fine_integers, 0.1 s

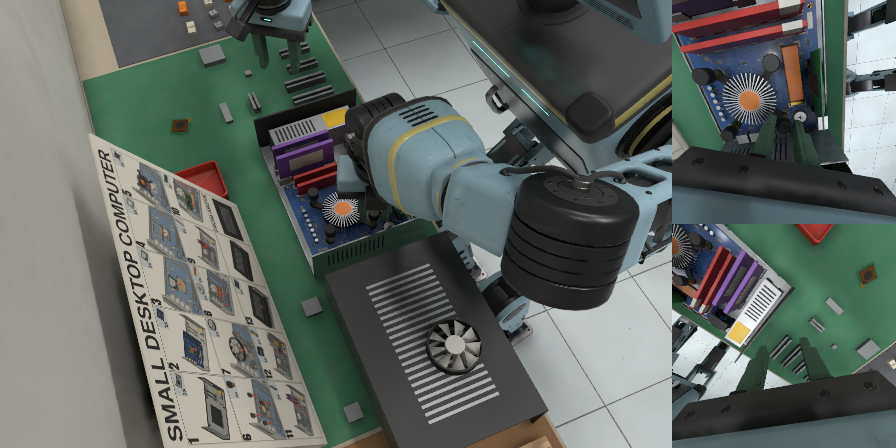R 401 -278 956, -1 0 -100, 70 -71 -1, 43. L 388 0 859, 0 0 -100, -85 52 0, 23. Base. Camera 668 400 1641, -24 -45 -86, -87 50 -2
40114,-27815,95593,-29012,-11932,61,4281,38787,-47,85941,15368,-27400,4,2272,0,0,0

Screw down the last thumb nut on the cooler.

40119,-27811,95594,-29012,-11930,62,4281,38790,-40,85933,11847,-29092,2,1629,1,1,0
